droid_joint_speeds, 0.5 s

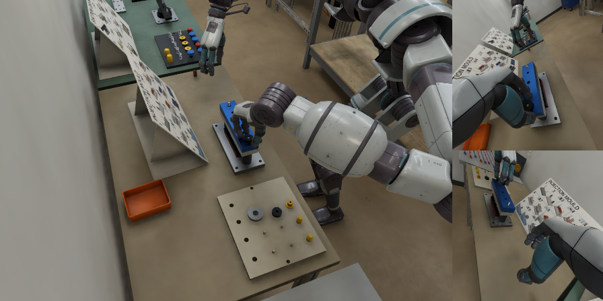R joints 106 61 -77 126 80 -59 11, 611 -123 141, 1 0 -100, 58 81 1, 67, tips 21 14 153, 33 102 155, 9 102 154. L joints 95 78 -65 124 101 -61 -23, 563 274 142, -1 1 -100, -41 91 2, 36, tips 21 -30 154, 34 -87 155, 9 -86 154. Torso joints 428. Base. Camera 755 941 885, -12 -64 -76, -98 18 0

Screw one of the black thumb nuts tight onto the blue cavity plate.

[0.00, 0.00, 0.00, 0.00, 0.00, 0.00, 0.00, 0.43, 0.000, 0.000, 0.000, 0.000, 0.000, 0.000, 0.000, 0.000, 0.000, -0.04, 0.03, 0.02, 0.38, -1.13, -0.19, 1.98, 0.70, 0.000, 0.000, 0.000, 0.000, 0.000, 0.000, 0.000, 0.000, 0.000, 0.000, 0.000, 0.000, 0.000]
